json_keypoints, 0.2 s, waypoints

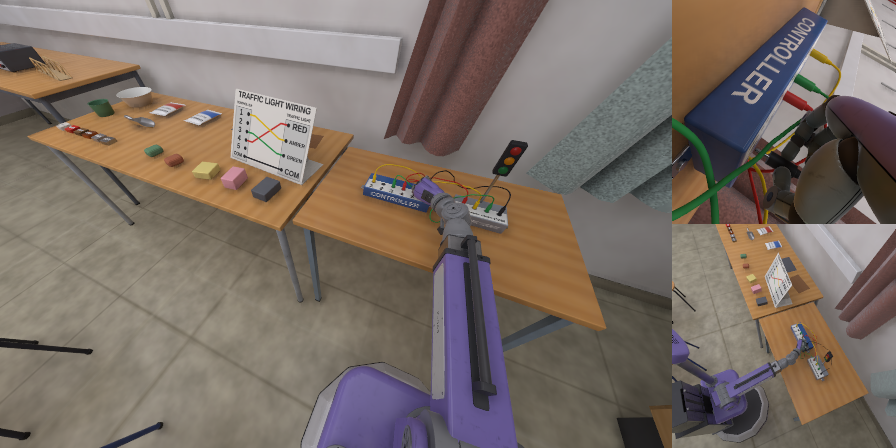R 760 142 77, 96 -13 -26, 12 99 -3, 0, tips 18 36 104, 19 58 104, 7 33 78, -8 29 70, -17 31 63. Base. Head 23 49. Camera 28 202 610, 61 26 -75, 39 -92 0
{"arm": {"points": [644.5, 157.5, 108.1, 758.3, 132.5, 77.7, 760.8, 152.3, 77.1], "thumb": [18.1, 35.9, 104.1], "index": [19.5, 58.3, 104.0], "middle": [6.6, 33.4, 78.3], "ring": [-7.9, 29.4, 70.4], "little": [-17.2, 31.2, 62.6]}, "base": [0.0, 0.0, 0.000], "head": [0.401, 0.849]}

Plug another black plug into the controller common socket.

{"arm": {"points": [644.5, 157.2, 106.3, 758.2, 132.2, 75.9, 760.7, 152.1, 75.3], "thumb": [17.9, 37.0, 102.9], "index": [19.7, 56.3, 102.2], "middle": [6.6, 33.5, 77.7], "ring": [-8.1, 29.5, 69.7], "little": [-16.9, 31.3, 63.8]}, "base": [-0.1, 0.1, 0.000], "head": [0.399, 0.849]}
